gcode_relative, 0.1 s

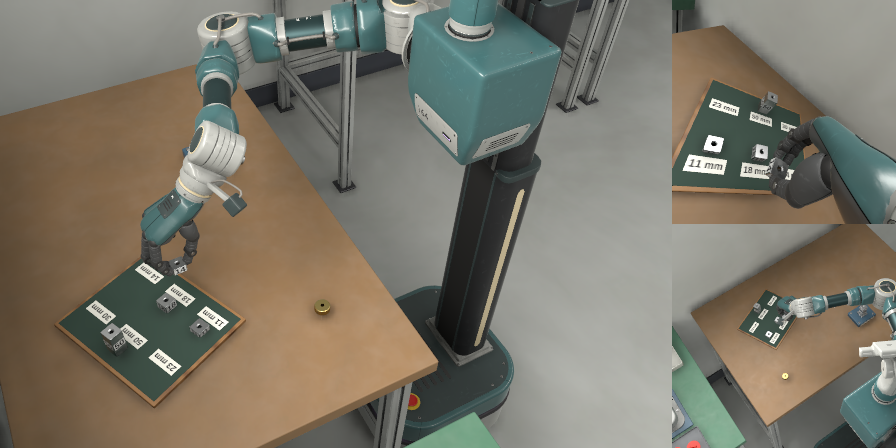R 605 2 88, 1 0 -100, 100 5 1, 19, tips 16 29 124, 24 63 125, 7 62 126, -10 42 57, -22 42 51. Base. Camera 720 776 975, -33 -60 -73, -89 47 1

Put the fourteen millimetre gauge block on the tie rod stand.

G91 G1 X-11.0 Y-20.8 Z4.5 A0.0 B0.0 C0.0 S4.1
